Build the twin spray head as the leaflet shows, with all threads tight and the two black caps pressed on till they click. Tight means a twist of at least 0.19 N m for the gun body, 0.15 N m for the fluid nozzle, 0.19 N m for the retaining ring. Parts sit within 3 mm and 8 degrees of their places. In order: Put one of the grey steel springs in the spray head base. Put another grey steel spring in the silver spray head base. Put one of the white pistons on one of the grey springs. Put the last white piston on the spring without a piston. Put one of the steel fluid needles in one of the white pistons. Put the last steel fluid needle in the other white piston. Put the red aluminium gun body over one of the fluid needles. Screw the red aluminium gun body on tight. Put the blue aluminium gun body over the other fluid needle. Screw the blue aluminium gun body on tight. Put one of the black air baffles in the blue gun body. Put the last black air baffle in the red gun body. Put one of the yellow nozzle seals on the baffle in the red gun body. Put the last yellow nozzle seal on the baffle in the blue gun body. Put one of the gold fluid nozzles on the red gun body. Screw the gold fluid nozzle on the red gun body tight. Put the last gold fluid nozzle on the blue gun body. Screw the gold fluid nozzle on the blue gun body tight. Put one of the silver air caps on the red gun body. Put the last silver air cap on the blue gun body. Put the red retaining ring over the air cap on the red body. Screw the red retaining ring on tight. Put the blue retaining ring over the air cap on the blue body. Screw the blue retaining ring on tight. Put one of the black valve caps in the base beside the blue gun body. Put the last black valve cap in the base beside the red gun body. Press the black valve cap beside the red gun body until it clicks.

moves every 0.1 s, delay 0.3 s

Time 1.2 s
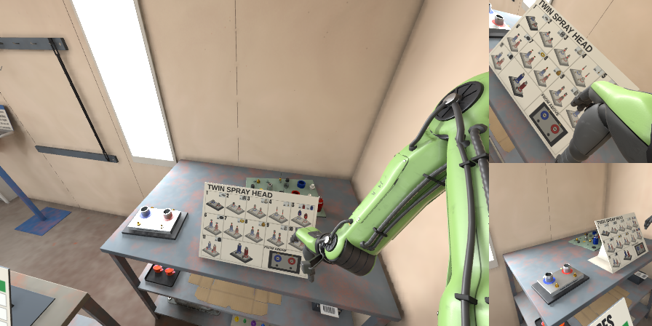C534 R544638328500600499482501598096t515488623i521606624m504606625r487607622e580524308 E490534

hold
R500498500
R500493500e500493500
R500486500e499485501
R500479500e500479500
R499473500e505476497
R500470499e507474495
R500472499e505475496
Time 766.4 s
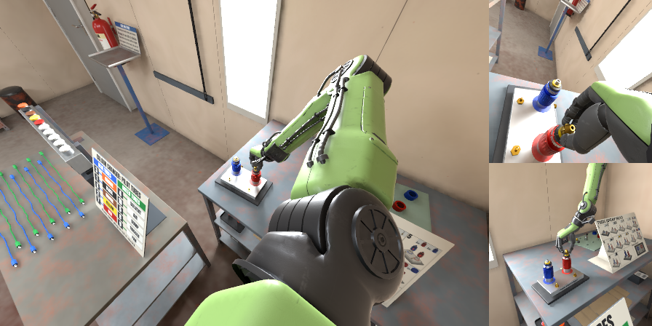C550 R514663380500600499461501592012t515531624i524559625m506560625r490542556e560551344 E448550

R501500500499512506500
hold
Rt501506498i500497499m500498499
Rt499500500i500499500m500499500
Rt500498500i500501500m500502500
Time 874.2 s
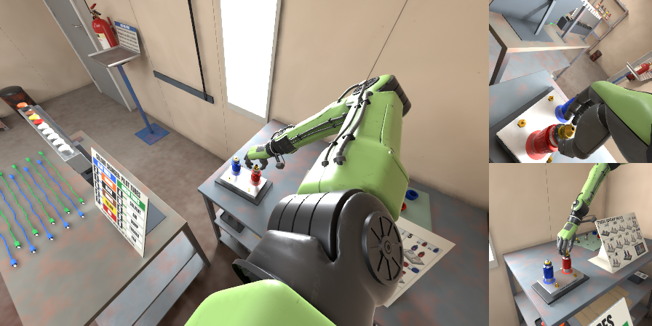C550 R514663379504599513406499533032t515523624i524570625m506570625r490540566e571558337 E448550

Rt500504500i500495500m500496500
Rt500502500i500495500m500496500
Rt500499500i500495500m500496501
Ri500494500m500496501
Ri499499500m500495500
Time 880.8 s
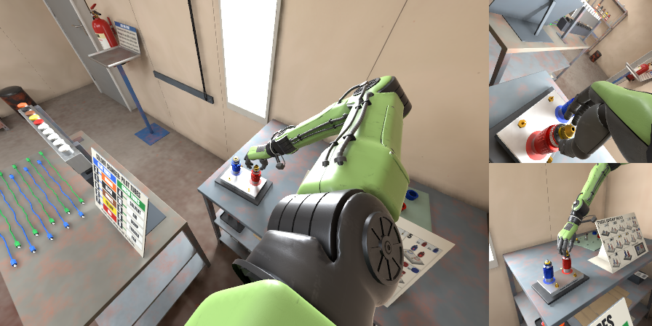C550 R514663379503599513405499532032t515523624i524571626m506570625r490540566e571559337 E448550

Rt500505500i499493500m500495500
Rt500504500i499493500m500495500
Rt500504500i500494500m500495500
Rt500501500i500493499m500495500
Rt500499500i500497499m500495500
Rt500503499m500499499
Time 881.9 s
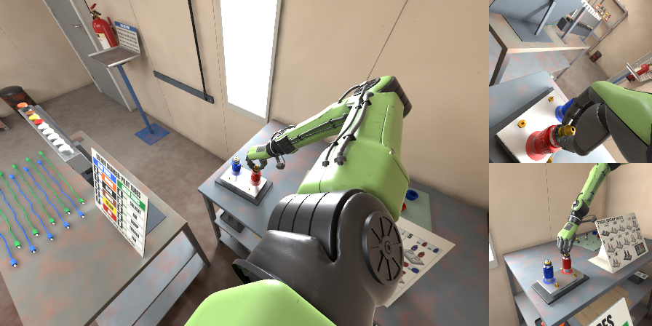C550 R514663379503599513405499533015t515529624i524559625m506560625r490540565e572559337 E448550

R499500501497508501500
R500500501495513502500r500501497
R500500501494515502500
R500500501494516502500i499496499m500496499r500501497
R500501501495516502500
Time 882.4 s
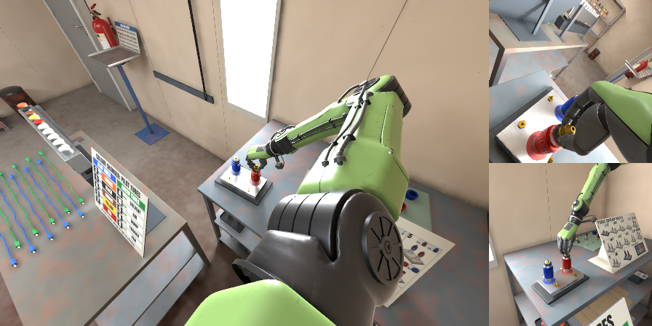C550 R514663379503599511407499537013t515530624i524558625m506560625r490540561e571558337 E448550

R501501501496516502500
R501501501497515501500r500501499
R500501501498515500500
R500501500499515500500
R501501500500516500500
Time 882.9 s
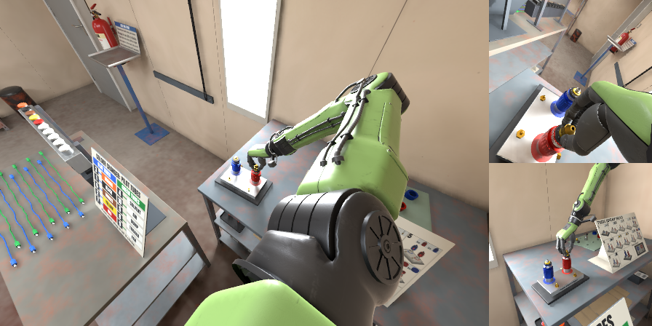C550 R514663380501600501421500562013t514531624i524558626m506560625r490541557e570557338 E448550

R501500500500516500500
R501500500499515500500
R501500500499515500500
R500500500500515499500
R501501500501516500500
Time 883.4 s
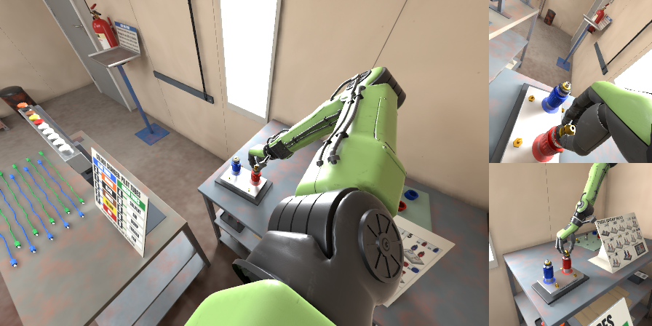C550 R514663380500600499441501581013t515531624i524558626m506560625r490542556e567555340 E448550

R501501500501516501500
R501501500501515503500
R501501500500515505500
R502501500500515507500
R502500500499513507500
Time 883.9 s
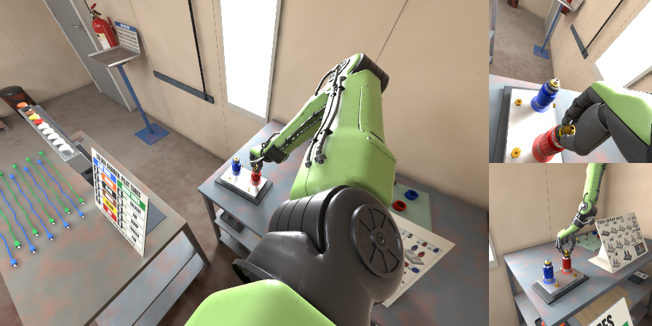C550 R514663380499600499466500594013t515531624i524558626m506560625r490542556e558551345 E448550

hold
R501501500500502501500t501506499i499497499m500497499
Rt500501500i500499500m500499500
Rt500499500i500501500m500501500
Rt500498500i500502500m500503500
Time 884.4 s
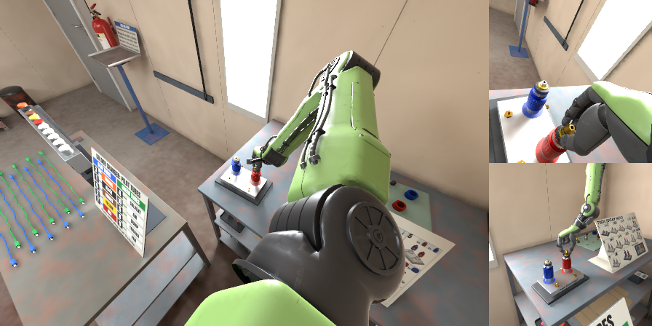C550 R514663380489599500488498599013t515531624i524558626m506560625r490542556e555550346 E448550

R500500500t500496500i500504500m500504500
Rt500494500i500509500m500507500r500499501
Rt500494500i500511499m500507500r500499505
Rt500498500i500507499r500498506
Rr500499506
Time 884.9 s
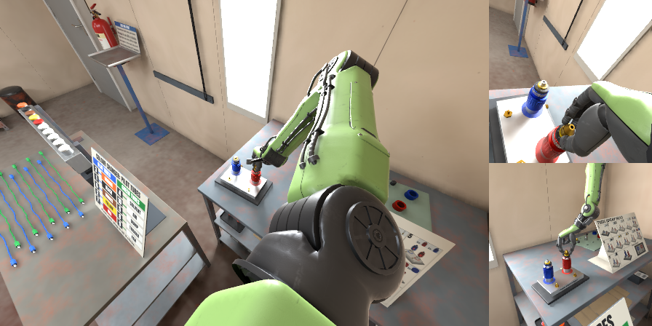C550 R514663380490599500488498599019t515528624i524561626m506563625r490542556e554550346 E448550

R500500500r500499505
R500500500500498499500r500500503
R499500500500492496500r500500502
R498500500500487493500t500499500
R498500500500485493500
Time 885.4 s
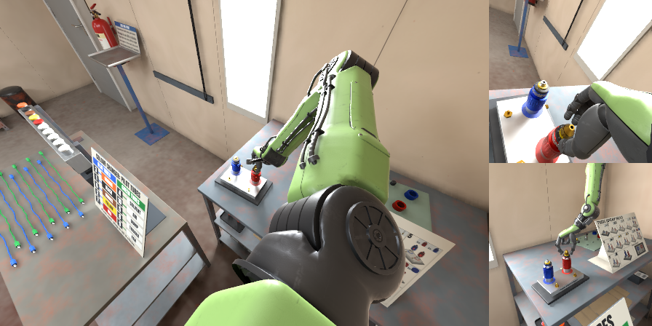C550 R514663380490599500488498599031t515524624i524571625m506570625r490540564e555550346 E448550

R498499500500485495500
R499499500499485497500
R500499500499484499500
R501499499499484500500
R500500499500485501500
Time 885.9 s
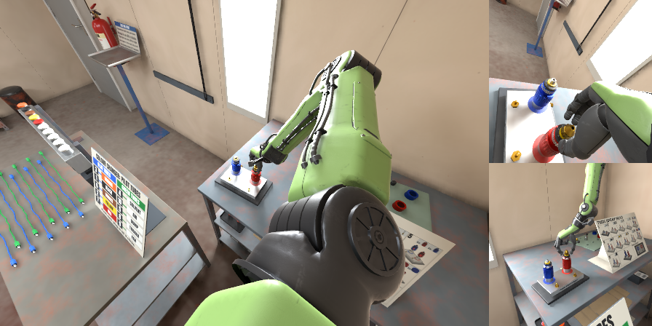C550 R514663380499600499467500595032t515523624i524571625m506570625r490540566e557550345 E448550

R500500499501485500500
R499501499501485500500
R500500500501484500500
R500500500500484500500
R500499500500485500500
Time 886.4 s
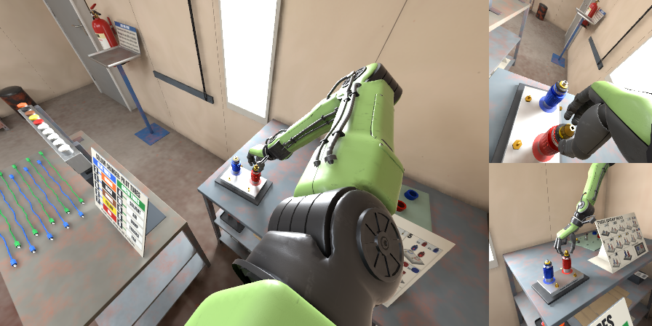C550 R514663380500600499443501582032t515523624i524571625m506570625r490540566e566555340 E448550

R500500499501485500500
R499500499503485499500
R499499499505485498500
R499499499505485498500
R500499499505485498500
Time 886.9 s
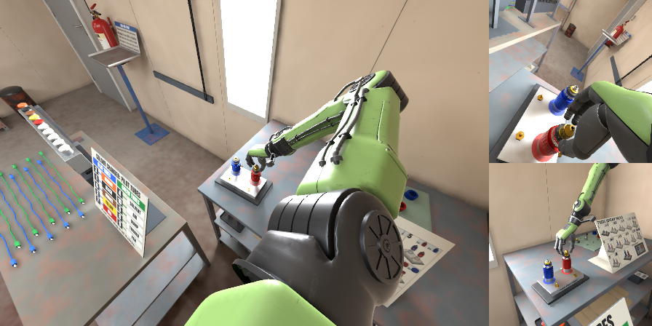C550 R514663379501600500422501563032t515523624i524571625m506570625r490540566e570557338 E448550

R500500499506485498500
R500500499505487498500
R500500499503492499500
hold
hold
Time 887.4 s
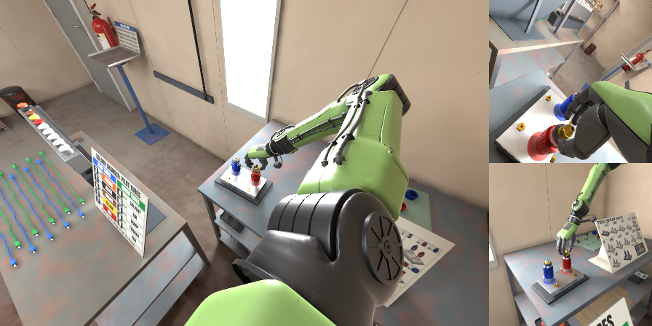C550 R514663379503599510408499539032t515523624i524571625m506570625r490540566e571558337 E448550

Rt500502500i500499500m500498500
Rt500504500i500496500m500495500
Rt500504500
Rt500504500i499496500m500495500
Rt500504500i499496500m500495500
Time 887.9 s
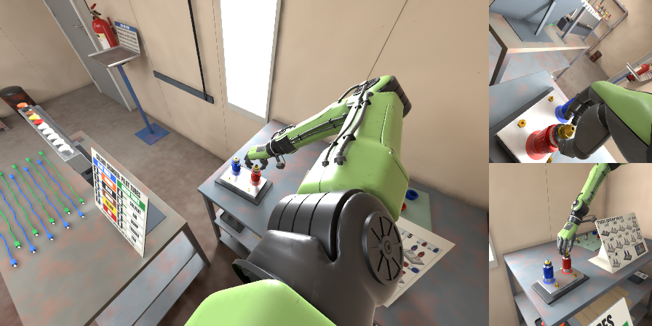C550 R514663379503599513405499533030t515524624i524570625m506569625r490540566e571558337 E448550

Ri500496500m500495500
Rt500504500i500496500m500495500
Rt500499500i500496500m500495500
Ri500496500m500501500
Ri500496500m500501499
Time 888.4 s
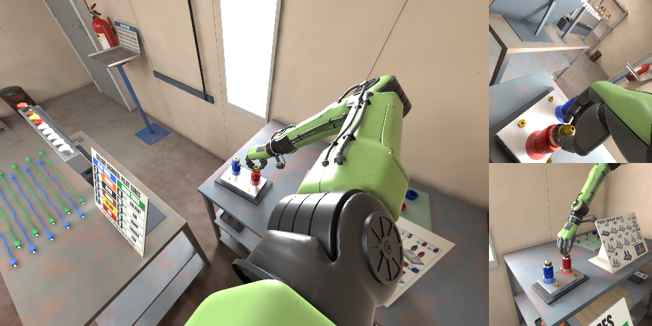C550 R514663379503599513405499533018t515529624i524563625m506561625r490540566e571558337 E448550

R500500500500501500500i500496500
R500500500498505501500t500503500i500499500m500498500
R500500500496511501500t501513497i499495498m500493498r500500498
R500501501494515502500t501515496i499494497m499492497r500500497
R500501501494516502500t502515496
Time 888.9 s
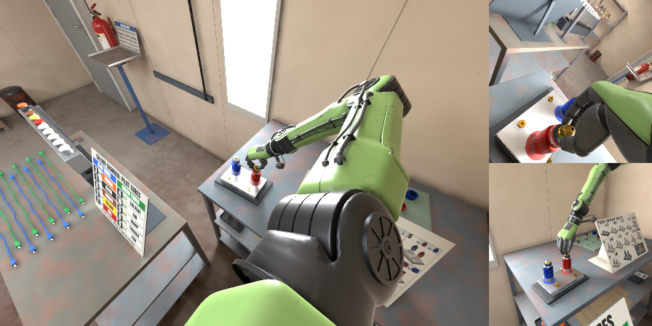C550 R514662379503599512406499534017t515528624i524559626m506561625r490540566e571558337 E448550

R501501501494515502500t502517494i498493497m499492496r500500497
R501500501495515502500t503520493i498492497m500491496r500500497
R500501501497516502500t503517494m500492496
R500501501498516501500r500501497
R500501500499515500500t503519494i498491497m500491496
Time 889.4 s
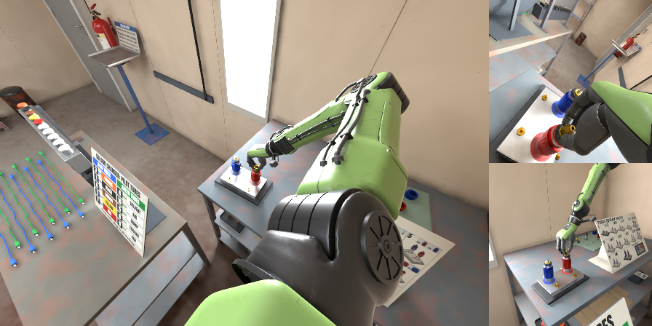C550 R514663380502600502418500557012t514532624i524558625m506559625r490540562e570557338 E448550

R500500500500515500500t504521492i498490496m500490496r500501497
R500500500500516500500t503519494i498491497m500491497
R501500500499516500500t504522492i498491496m499490496r500501498
R500500500499515500500t504524491i498489496m499489495
R500500500499515499500r500501499
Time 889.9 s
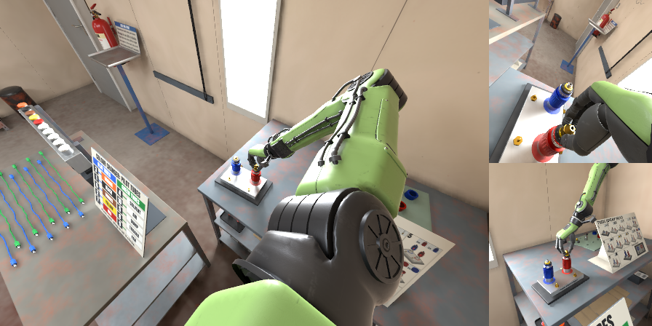C550 R514663380500600499437501577012t514531624i524557624m506559624r490541558e569556339 E448550

R500500500500516500500r500501499
R500500500501516501500t503518494i498491497m500491496
R500500500501515503500t503517494i498492497
R501501500501515504500t503518494i498491497
R501501500501510503500t503517495i498492497
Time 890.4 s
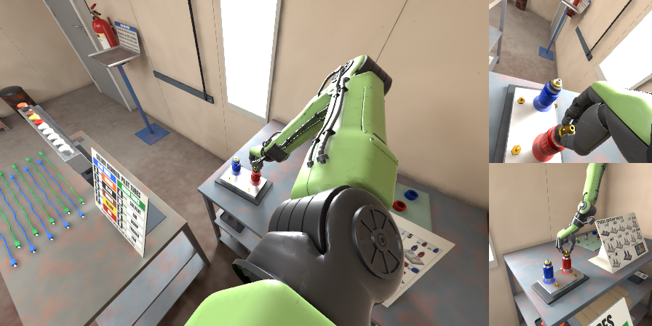C550 R514663380499600499461501592011t514532624i524558625m506559625r490543556e561552343 E448550

hold
R500501500500501500500
Rm500492496
Rt503520493i498490496m500491496
Rt504523491i498489495m499489495
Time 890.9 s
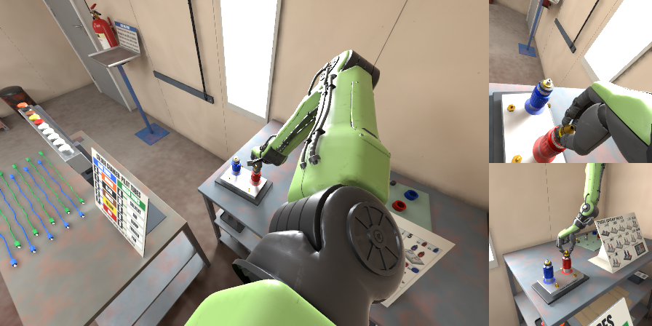C550 R514663380495600500478499597012t514531624i524558625m506559624r490543555e555550346 E448550

Rt503521492i498490496m499490496
Rt501509498i499496499m500496499
Rt500499500i500501500m501500500
Rt500498500i500502500m501502500
Rt500497500i500503500m500503500
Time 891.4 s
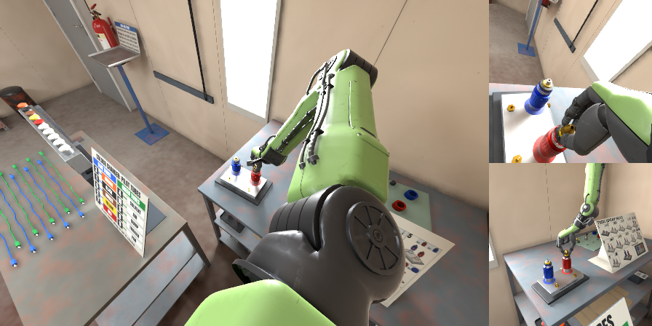C550 R514663380495600500478499598012t514531624i524558625m506559625r490543555e554550346 E448550

R500500500t500496500i500504500m500504500
Rt500492500i500510500m500509500r500498504
Rt501495500r500499505
Ri499506500r500499506
Rr500499506
R500500500500499500500m500501501r500499505
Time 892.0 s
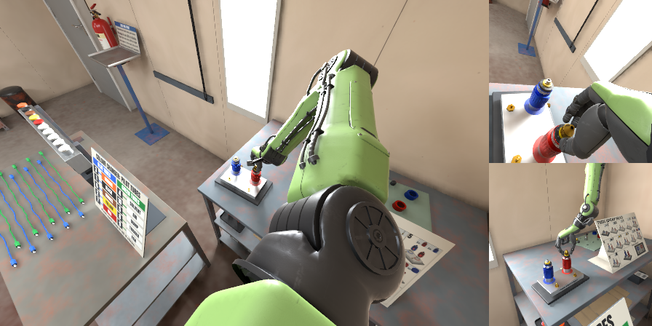C550 R514663380495600500478499598028t514524624i524566625m507567625r490542558e554550346 E448550

R499500500500495499500
R499500500500489497500
R499499500499485496500r500500501
R500499500499484497500
R500499500499484499500
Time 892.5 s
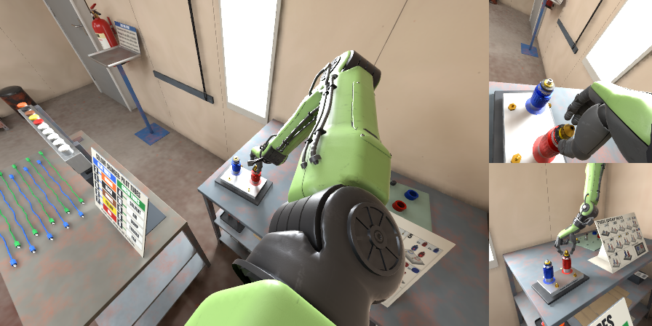C550 R514663380497600500473499596032t515523624i523570625m507571626r490541565e555550346 E448550

R500500499499485501500
R500500499500485501500
R499500499501485500500
R499500500501484500500
R499500500501484500500
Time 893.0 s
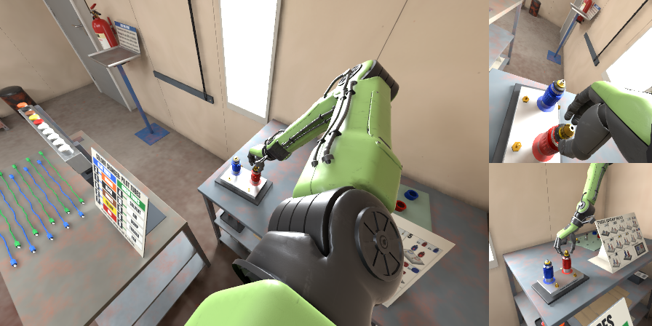C550 R514663380500600498448502585032t515523624i523570625m507571626r490541566e564553342 E448550

R500500500501485500500
R500500499501485500500
R500499499502485499500
R499499499503485498500
R499499499505484498500
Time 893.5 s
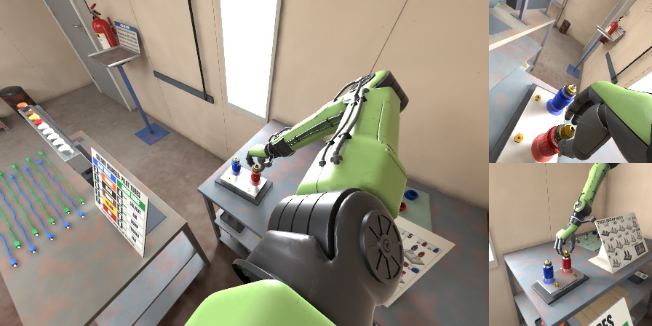C550 R514663380501600500426501567032t515523624i523570625m507571626r490541566e569557339 E448550

R499499499505484498500
R500499498506485498500
R500500498506485498500
R500500499504490499500
hold
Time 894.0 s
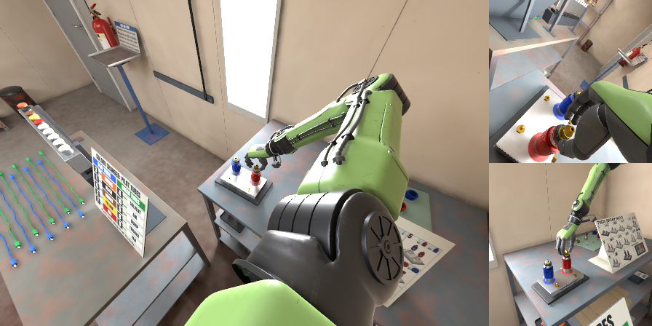C550 R514662379503600508410499544032t515523624i523570625m507571626r490541566e571558338 E448550

hold
hold
Rt500504501i500497501m500494500
hold
Rt500504500i500496500m500494499
Rt500506500i500494500m500494500
